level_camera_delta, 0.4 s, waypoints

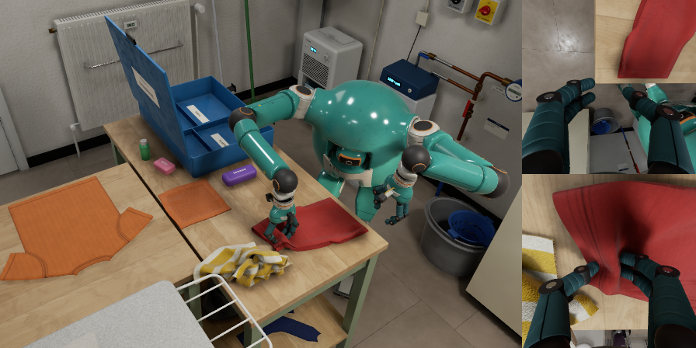R 107 1106 1008, 0 100 -1, 81 0 59, 28, tips 0 -23 144, 12 23 145, -12 23 145. L 409 963 989, -11 98 15, -58 -18 79, 39, tips 0 28 146, 12 -28 147, -12 -28 147. Base. Camera 1925, 3 64 77, 100 -4 0

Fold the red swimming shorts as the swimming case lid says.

R500507501501500500478t500510498i500490499m500490499 L500500500500500500499t500499500i500500500m500500500 B500500500
